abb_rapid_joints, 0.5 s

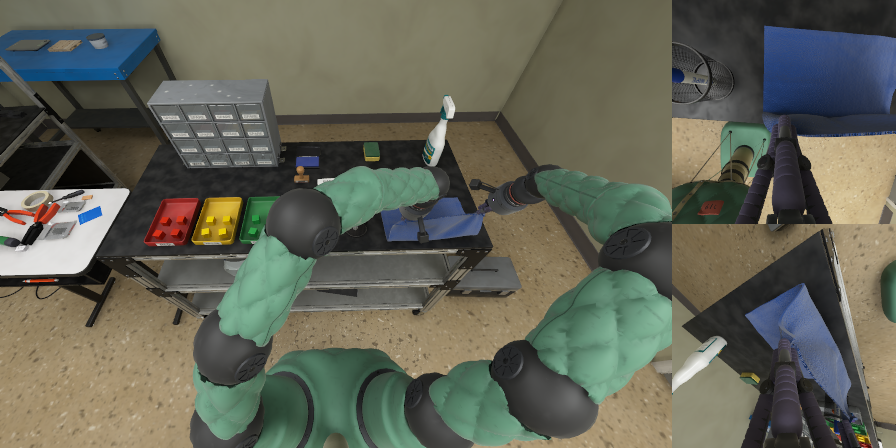R joints 30 10 16 88 -5 37 54, 543 -482 143, 39 3 -92, -92 -6 -39, 5. L joints -46 44 15 73 -35 51 100, 525 -235 143, 34 -4 -94, 52 -82 22, 4. Torso joints 190. Camera 47 -6 790, 57 -1 -82, -3 -100 0
T_ROB_R: MoveAbsJ [30.4,10.0,16.5,88.0,-4.5,36.6,54.3], vmax, fine, tool0;
T_ROB_R: g_MoveTo 4.9;
T_ROB_L: MoveAbsJ [-46.1,44.4,15.4,73.3,-35.0,50.6,100.1], vmax, fine, tool0;
T_ROB_L: g_MoveTo 4.0;
Set_torso [190.1];

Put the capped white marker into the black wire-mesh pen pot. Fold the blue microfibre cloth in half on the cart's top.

T_ROB_R: MoveAbsJ [24.5,32.2,11.2,65.5,-13.9,51.5,65.9], vmax, fine, tool0;
T_ROB_R: g_MoveTo 0.3;
T_ROB_L: MoveAbsJ [-37.9,59.1,10.0,57.7,-28.0,53.3,86.0], vmax, fine, tool0;
T_ROB_L: g_MoveTo 2.5;
